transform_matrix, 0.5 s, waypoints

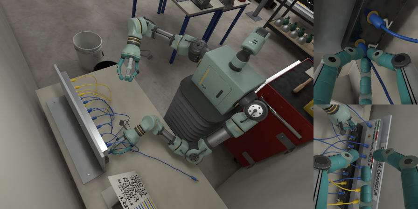R 483 -228 360, 54 61 -58, 82 -23 52, 26, tips 0 -21 147, 19 11 146, -18 10 147. L 643 -36 78, 92 3 -39, -20 -83 -53, 6, tips 0 11 147, 10 -6 147, -9 -5 147. Base. Camera 787 238 1018, -44 -35 -83, -81 55 20
right matrix: -0.180 0.824 0.538 0.483 0.757 -0.233 0.610 -0.228 0.628 0.517 -0.582 0.360; gripper: 0.026; thumb: 0.000 -0.021 0.147; index: 0.019 0.011 0.146; middle: -0.018 0.010 0.147
left matrix: 0.343 -0.196 0.919 0.643 -0.562 -0.827 0.034 -0.036 0.753 -0.528 -0.394 0.078; gripper: 0.006; thumb: 0.000 0.011 0.147; index: 0.010 -0.006 0.147; middle: -0.009 -0.005 0.147
base: 0.000 0.000 0.000

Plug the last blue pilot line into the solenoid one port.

right matrix: -0.180 0.824 0.537 0.483 0.757 -0.233 0.610 -0.228 0.628 0.517 -0.582 0.360; gripper: 0.027; thumb: 0.000 -0.022 0.147; index: 0.019 0.011 0.147; middle: -0.018 0.011 0.147
left matrix: 0.342 -0.194 0.920 0.658 -0.561 -0.827 0.035 -0.035 0.753 -0.528 -0.392 0.078; gripper: 0.000; thumb: 0.000 0.004 0.143; index: 0.002 -0.001 0.142; middle: -0.001 0.000 0.143
